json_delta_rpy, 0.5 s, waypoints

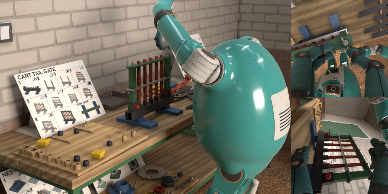R 287 -174 961, 23 95 21, -23 -16 96, 126, tips 0 -75 146, 12 74 147, -12 74 147. L 440 -156 1185, 0 0 -100, -33 -94 0, 28, tips 0 23 145, 12 -22 146, -12 -21 146. Base. Camera -721 1568 1523, 58 -77 -28, -80 -60 -1

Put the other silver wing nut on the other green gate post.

{"right": {"position": {"x": 0.1, "y": 0.2, "z": 0.1}, "thumb": {"thumb_x": 0.0, "thumb_y": 0.1, "thumb_z": 0.0}, "index": {"index_x": 0.0, "index_y": -0.1, "index_z": 0.0}, "middle": {"middle_x": 0.0, "middle_y": -0.1, "middle_z": 0.0}}, "left": {"position": {"x": 23.5, "y": 118.0, "z": 4.1}, "rotation": {"roll": -0.2, "pitch": 0.4, "yaw": 32.6}, "thumb": {"thumb_x": 0.0, "thumb_y": 0.1, "thumb_z": 0.0}, "index": {"index_x": 0.0, "index_y": 0.1, "index_z": 0.1}, "middle": {"middle_x": 0.0, "middle_y": -0.1, "middle_z": 0.0}}}
